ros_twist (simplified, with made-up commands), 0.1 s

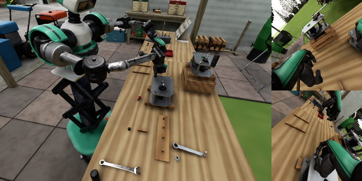R 542 96 962, 0 0 -100, 8 100 0, 1, tips 13 35 106, 21 58 108, 7 44 71, -10 41 64, -21 40 58. L 500 300 1023, 0 0 -100, -97 -26 0, 16, tips 17 -25 106, 17 -68 107, 6 -43 74, -10 -40 66, -21 -39 60. Base. Camera 662 -687 1447, -24 74 -62, 93 35 5

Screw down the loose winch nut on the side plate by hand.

right_twist: {linear: {x: 0.000, y: 0.000, z: 0.000}, angular: {x: 0.00, y: 0.00, z: 0.00}}
right_gripper: {position: 0.003}
right_thumb: {thumb_x: 0.000, thumb_y: 0.000, thumb_z: 0.000}
right_index: {index_x: 0.010, index_y: 0.027, index_z: -0.002}
right_middle: {middle_x: 0.000, middle_y: 0.000, middle_z: 0.000}
right_ring: {ring_x: 0.000, ring_y: 0.000, ring_z: 0.000}
right_little: {little_x: 0.000, little_y: 0.000, little_z: 0.000}
left_twist: {linear: {x: 0.000, y: 0.000, z: 0.000}, angular: {x: 0.00, y: 0.00, z: 0.00}}
left_gripper: {position: 0.016}
left_thumb: {thumb_x: 0.000, thumb_y: 0.000, thumb_z: 0.000}
left_index: {index_x: 0.000, index_y: 0.000, index_z: 0.000}
left_middle: {middle_x: 0.000, middle_y: 0.000, middle_z: 0.000}
left_ring: {ring_x: 0.000, ring_y: 0.000, ring_z: 0.000}
left_little: {little_x: 0.000, little_y: 0.000, little_z: 0.000}
cmd_vel: {linear: {x: 0.000, y: 0.000}, angular: {z: 0.00}}
